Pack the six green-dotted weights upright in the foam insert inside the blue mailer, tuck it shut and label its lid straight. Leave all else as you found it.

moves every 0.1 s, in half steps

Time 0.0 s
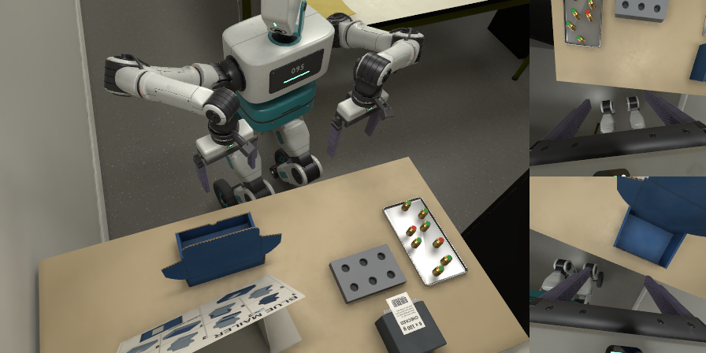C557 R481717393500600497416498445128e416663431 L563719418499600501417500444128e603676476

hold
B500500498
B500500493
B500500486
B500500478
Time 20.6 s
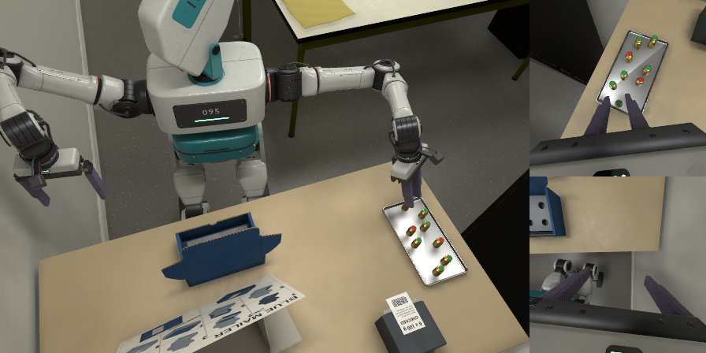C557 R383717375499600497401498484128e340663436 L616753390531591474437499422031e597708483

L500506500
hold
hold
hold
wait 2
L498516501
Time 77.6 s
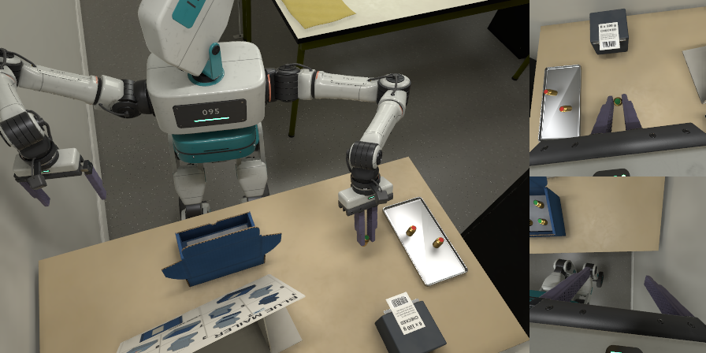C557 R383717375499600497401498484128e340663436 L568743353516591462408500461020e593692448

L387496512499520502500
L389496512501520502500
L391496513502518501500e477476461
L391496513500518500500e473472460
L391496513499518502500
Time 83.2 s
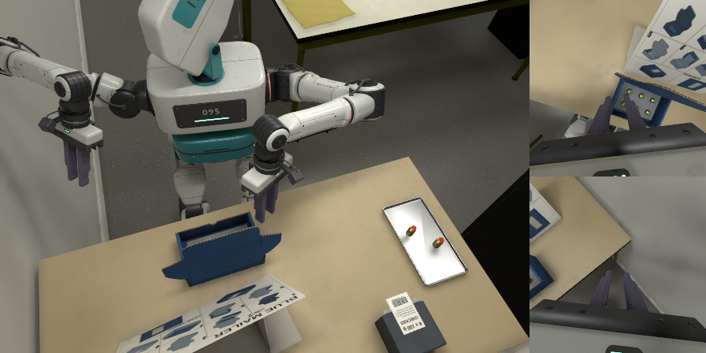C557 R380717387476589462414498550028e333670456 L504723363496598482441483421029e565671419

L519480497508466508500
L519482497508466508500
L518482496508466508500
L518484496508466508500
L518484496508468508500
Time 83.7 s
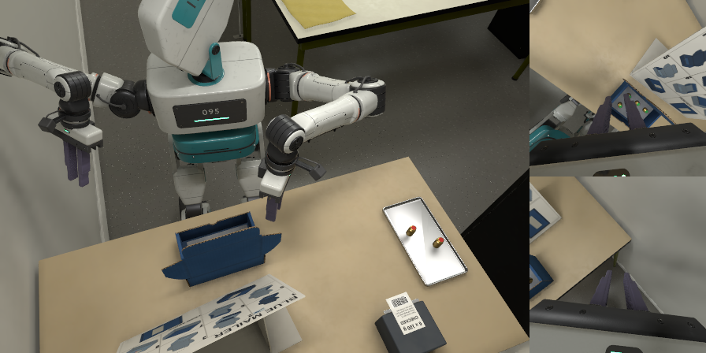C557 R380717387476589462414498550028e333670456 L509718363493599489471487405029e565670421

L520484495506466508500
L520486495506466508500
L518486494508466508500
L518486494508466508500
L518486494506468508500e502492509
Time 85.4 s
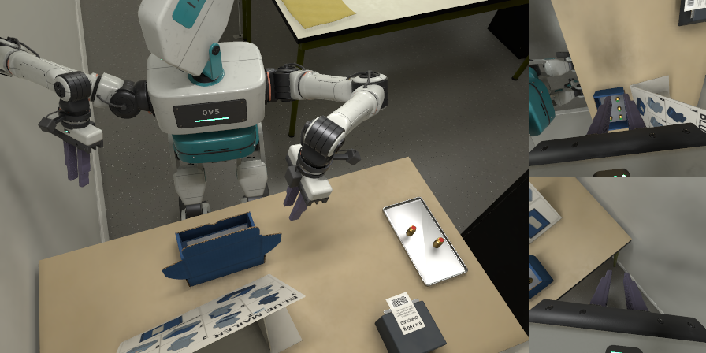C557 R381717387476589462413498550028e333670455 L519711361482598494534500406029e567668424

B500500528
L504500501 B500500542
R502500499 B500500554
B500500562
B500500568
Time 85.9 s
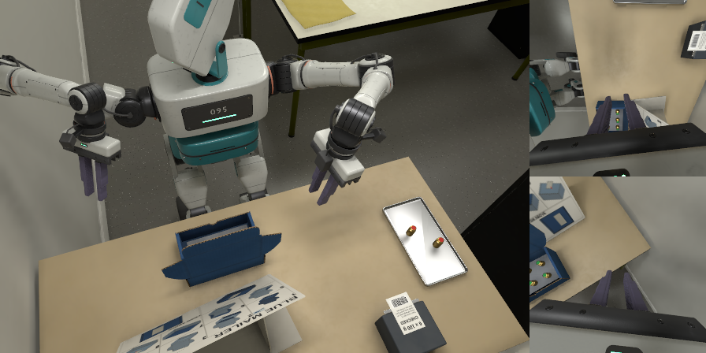C557 R397717375483589459406498534028e339670434 L538711373483598491550500413029e575668443

L500500500 B500500570
B500500568
B500500563
B500500556
B500500545
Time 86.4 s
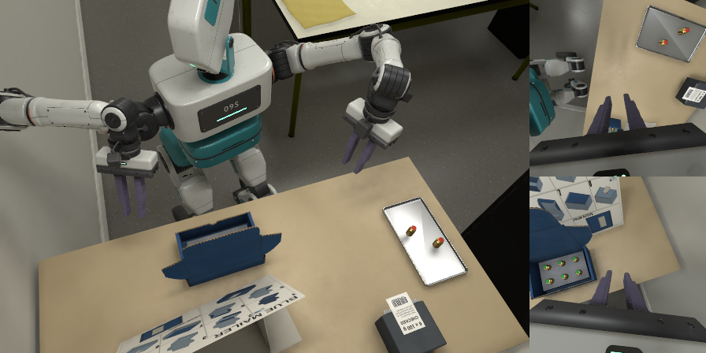C557 R425717362494589456401498510028e353669405 L562711396486598487570500428029e579669473

B500500532
B500500518
R498500499 L499500498
R498500501
hold
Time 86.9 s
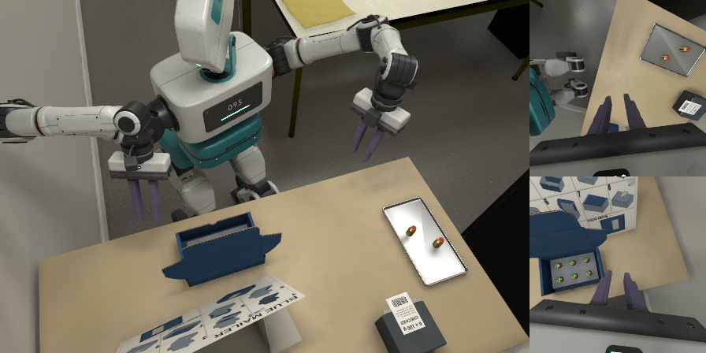C557 R432717360497589455400498503028e358670398 L566711403487598486574500433029e579668481

R500500500 L500500500
hold
hold
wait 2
R500500500501502496500
R501500498504506493500
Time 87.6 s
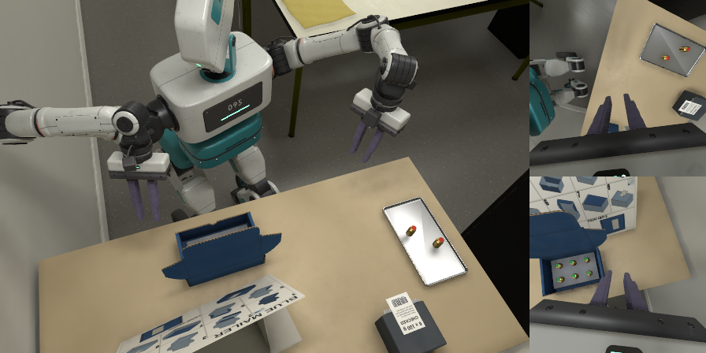C557 R432717360498590456400500505028e357671398 L566711403487598486574500433029e579668481

R502502494505510487500
R503502495509512482500
R504502493512516476500e484542490
R508504492515520473500e485548486
R515506491518520470500e489558479
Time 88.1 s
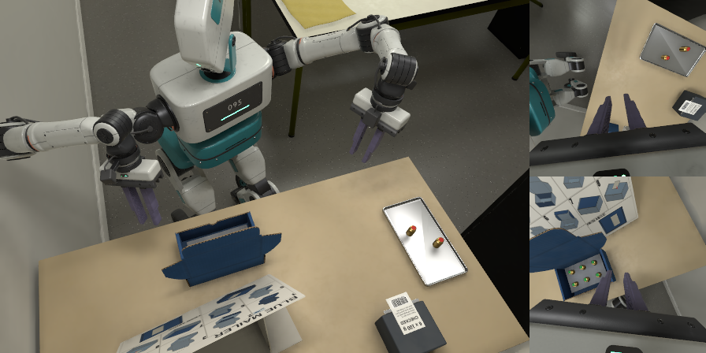C557 R434718358512593466404520520028e354681395 L566711403487598486574500433029e579668481

R521508489523520467500e495564472
R530508489526520465500e501570465
R537508493529518468500e512572455
R547508496533514469500e522568448
R559506497534512472500e538566442
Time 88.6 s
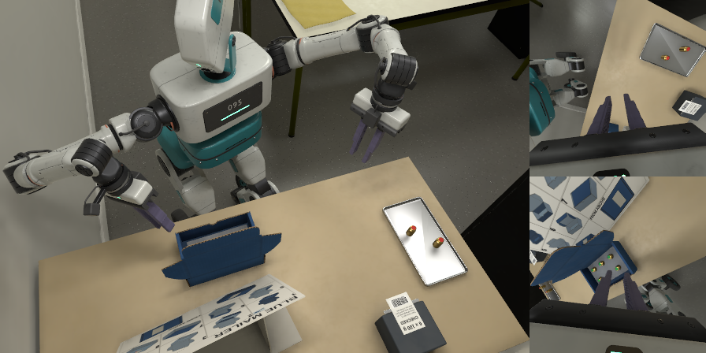C557 R444720356538592489419539544028e356700384 L566711403487598486574500433029e579668481

R570500502535508476500e552560435 Le500500500
R579498508536504482500e563548432
R585492514534500490500e576532431
R590490521530498495500e585516435
R590486528527498501500e592502441
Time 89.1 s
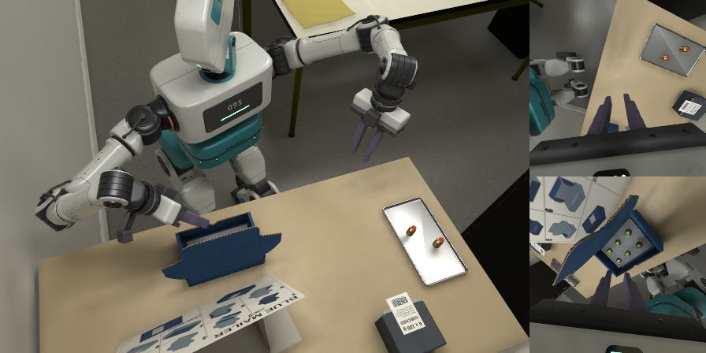C557 R467718360547586517424530557028e376712365 L566711403487598486574500433029e579669480

R588482533521496507500e594484448
R585480539515496512500e596466457 Le500500500
R578482543510498517500e593456466 Le500500500
R569482543505500520500e589450478
R562484541500502523500e586442487
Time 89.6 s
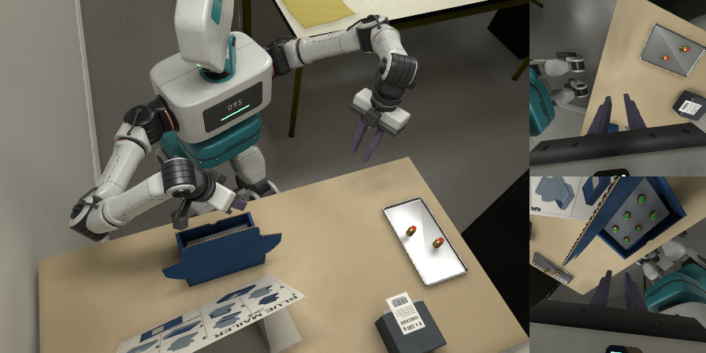C557 R489714371532590528419510558028e403702354 L566711403487598486574500433029e579668481

R554486537494504523500e577436497
R547488533491504520500e569436506
R538490529489506518500e559440511
R531492525489508518500e550446515
R524492519488508515500e541452517
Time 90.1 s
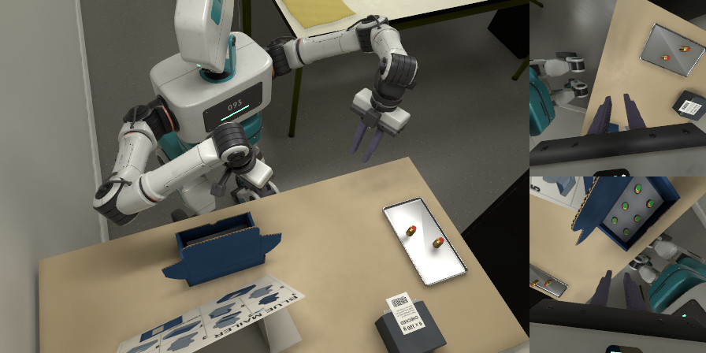C557 R499711379514597518422499562028e422685356 L566711403487598486574500433029e579668480

R517494513489508512500e531462514
R513496507492506508500e524472512
R509498504495504505500e516480510
R505498503497504503500
hold
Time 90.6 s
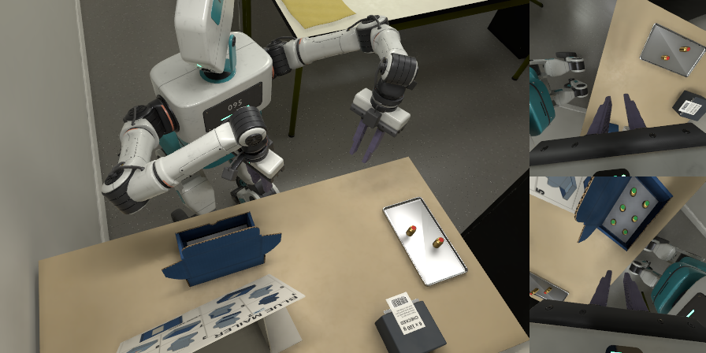C557 R502710381508599512425498566028e428678359 L566711403487598486574500433029e579669480

hold
hold
B500500495
B500500484
B500500469
L499500498 B500500455
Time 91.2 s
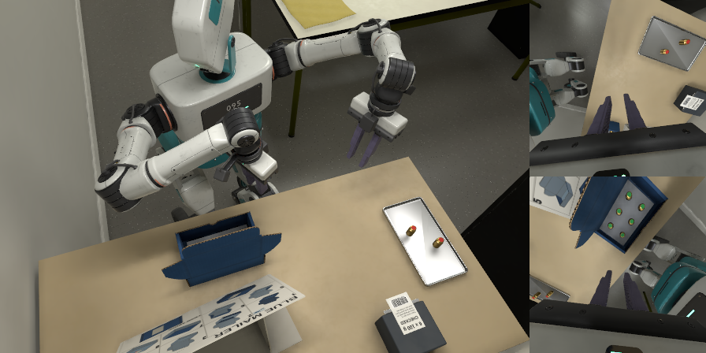C557 R497710379509599511429498570028e423678361 L563711398486598487571500429029e579668475

R498500499 B500500444
R498500499 L498500499 B500500436
R498500499 L498500499 B500500432
R498500499 B500500431
B500500435
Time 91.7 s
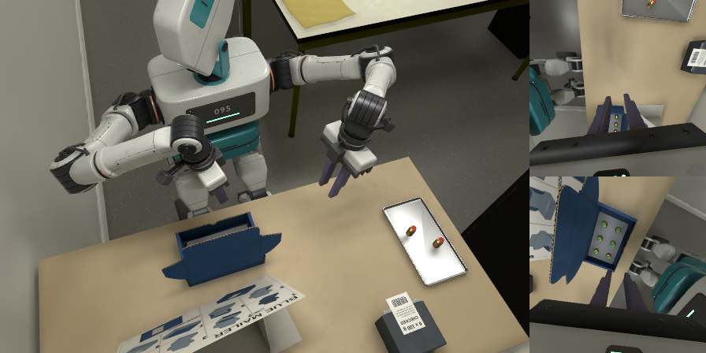C557 R472710372511599509448498585028e395678373 L540711374484598491552500414029e575668445

L500500500 B500500442
B500500452
R502500501 B500500465
L502500501 B500500480
hold
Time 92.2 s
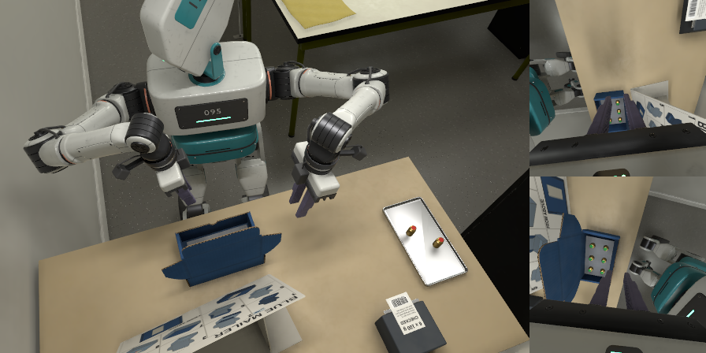C557 R455710372513599507463498593028e379678385 L522711363483598494537500407029e568668427

R502500501 L504500501
R502500501
hold
hold
R493498480500504500500e494490507 L488502491
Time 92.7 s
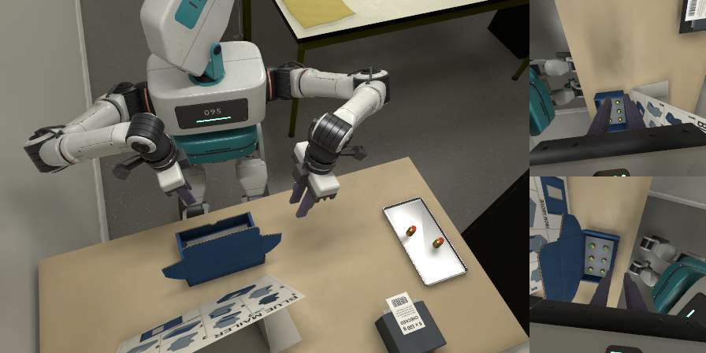C557 R455710372513599507462498593028e380678385 L523711363482598493537500407029e568669427

R482494456500510500500e489482512 L474506479500502500500
R472492435500516500500e488476515 L460510465
R468494417500516500500e495480513 L451512456500502500500
R470496409500512500500e506484508 L458520464500502500500
R473500406498506499500e519490499 L471526476500502500500
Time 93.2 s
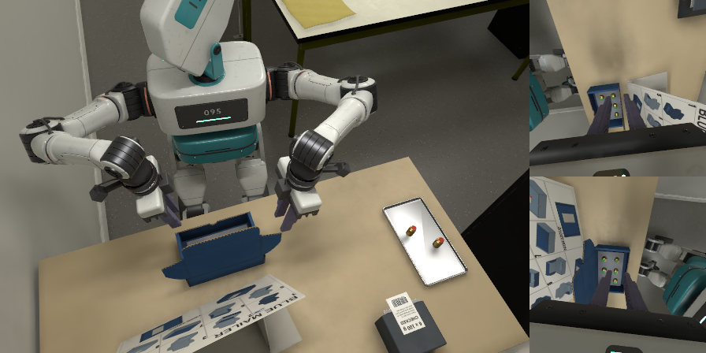C557 R448709353514599507474497596028e379672388 L512714354482598494535501406029e559669419

R479502406498498499500 L488524489
R486508410498494501500 L497516497
R495514424498490501500 L500508500
R501520442498488499500
R502522468
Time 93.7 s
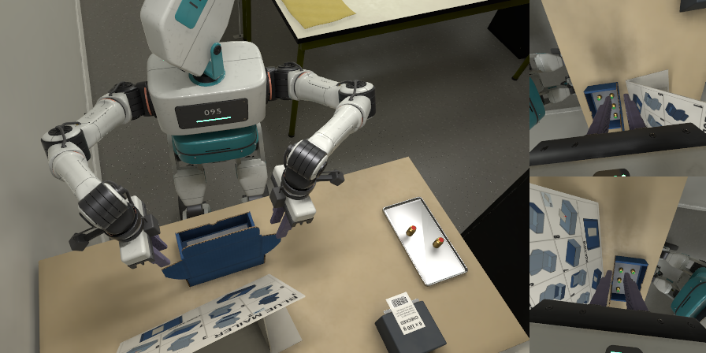C557 R445711331514599507468498595028e392674383 L511718353482598494535501406029e558670418

R503522488498498501500
R502512499
R502506501
hold
hold
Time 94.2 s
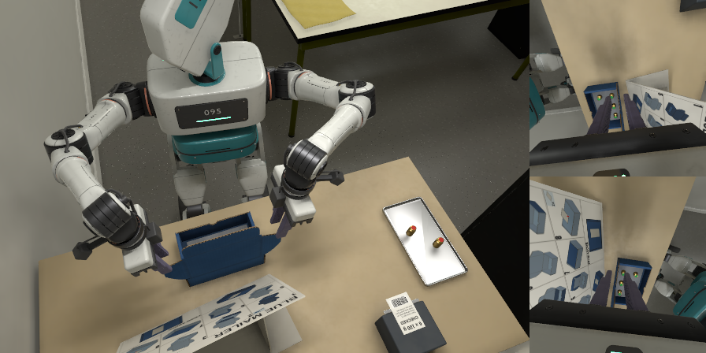C557 R445714329513599506467498594028e392675383 L511718353482598494535501406029e558670418

hold
R498516499 L499518498
R498534499498500499500 L497538497498502499500
R501550498 L499550498
R500552500 L501550498
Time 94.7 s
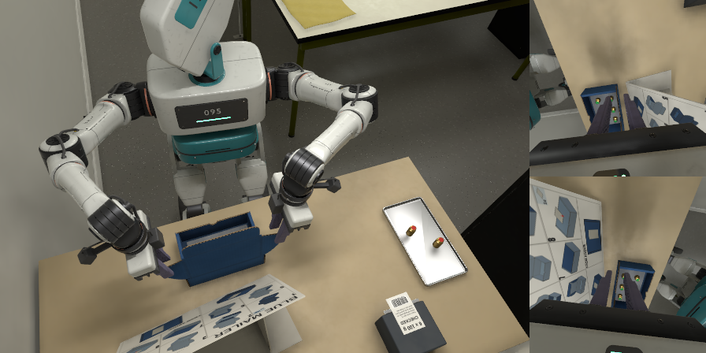C557 R445723329513599505467499594028e388679382 L511726352482598493534500406029e561673417

R500540500 L501540498
R500524500501502498481 L500526500500498500480
R499512504502510501500 L498514506502490501500
R498506508504520501500 L496508507504480501500
R499502512506534502500 L493502511505466503500
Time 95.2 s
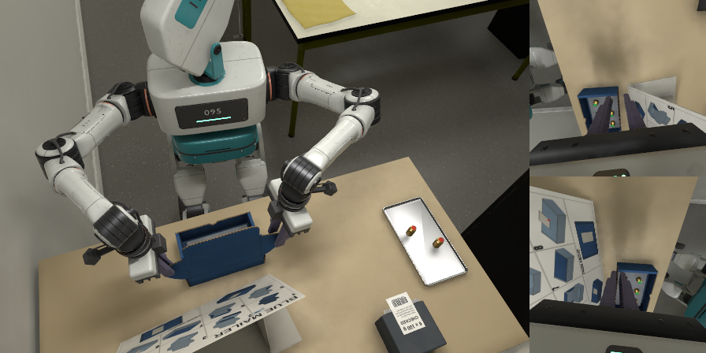C557 R444728330514599506478497598008e384682382 L510732353483598493545502410029e563675417

R497500518508546502500 L490500514507454504500
R500500523510556503500e483488510 L487498517509444504500
R502500525512566503500 L485500519511434505500e499478512
R507500529514574504500 L480500520511426505500
R511498528516578502500 L475498518513422505500
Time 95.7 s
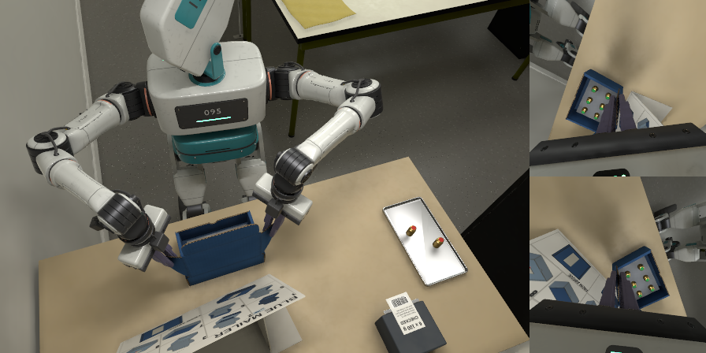C557 R444728337515599507539488591009e380679384 L505732359483598492588511453009e563671420

R516498527516580502500 L472498513515420506500
R519500523514580504500 L471500507515420506500
R522500520514580504500 L470500503513420505500
R525500517515580504500 L471500499513420505500
R526500513515580504500 L472500495513420505500e471478499
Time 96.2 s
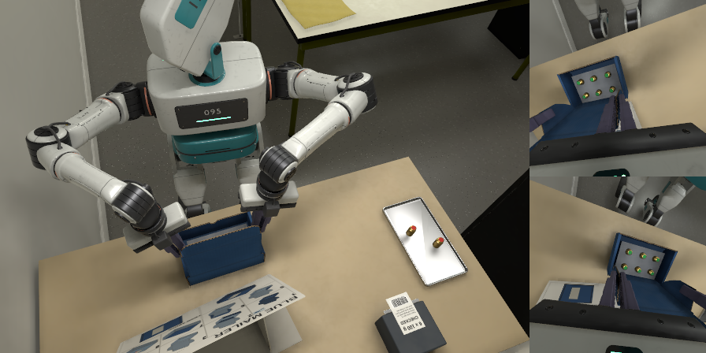C557 R449728344517598508591481537009e380676385 L496732361485598492594517529009e558666420

R527500507514576504500e519480505 L474500489513424505500e469478498
R526500503512570503500 L477500486511430505500
R525500500510564501500 L481500487509436504500
R519500499510552501500 L485500488507448506500
R515498498508538500500 L488500489505462505500
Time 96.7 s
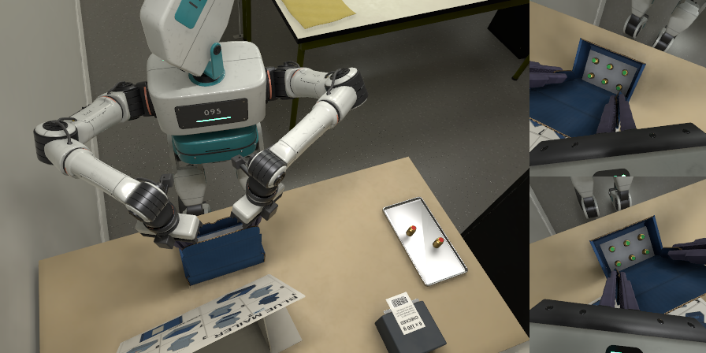C557 R456728346519598507596483477008e386672386 L490731357485599492561515578008e550662419

R509500498504522501500 L492500492503478503500
R504500499500508500505 L497500497502494501505
R498500499498492499500 L499500502498510499500
R491500502496476499514 L505500505496524499514
R485500502493456496500 L510500511492544498500
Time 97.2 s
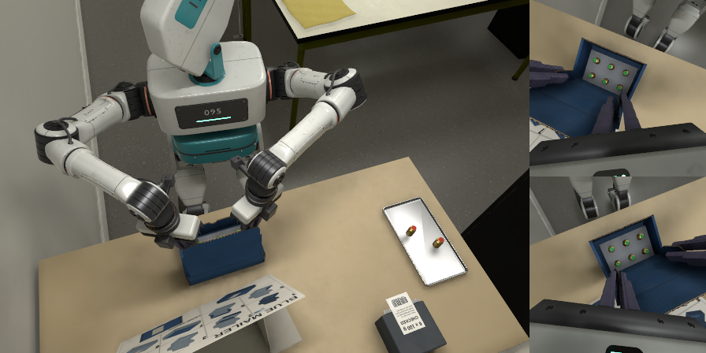C557 R455728346519598507597483484020e386672386 L491731358485599493566515574023e550662419

R479500501491440496519 L517500515490560497509
R474498497488430497500 L523498514488570497500
R472494495486426496500 L526494511489574495500
R475482492486428496500 L525482508489574495500e520506509
R476470490488430497500 L525470507489570495500
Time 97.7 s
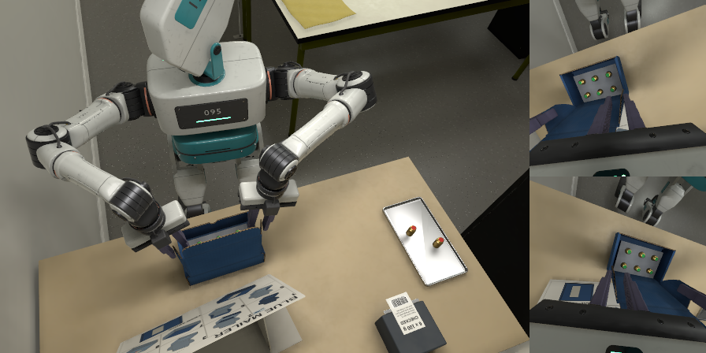C557 R448725343517598508585481550028e381675386 L498729361484598492597517514027e557665420

R480458489490436497500 L524458502489562495500
R485452488490444497500e512484503 L519452499490554497500
R490456489492458498500 L515456498494544498500
R492464492494470498500 L511464497497532497500
R494474492496476499500 L507474498497522497500
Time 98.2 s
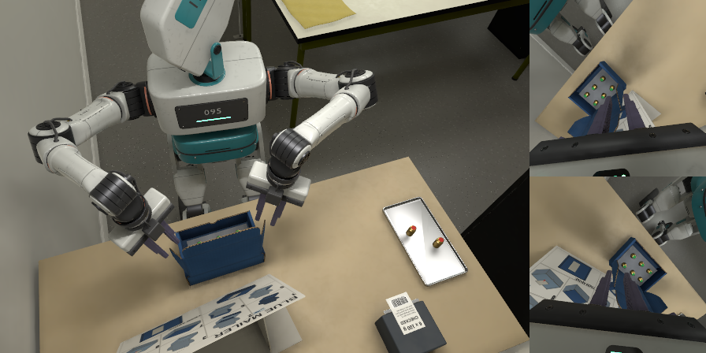C557 R445714340516598508555484582028e383672386 L503717360483598492595514471027e558665421

R497478497496480499500 L505480497496518499503
R505476503495482495500 L507488496496520499500
R512472509495480486500 L508496494496524499506
R515466512495476480500 L508500494494528498500
R519464515493472480500 L510500494494532498503
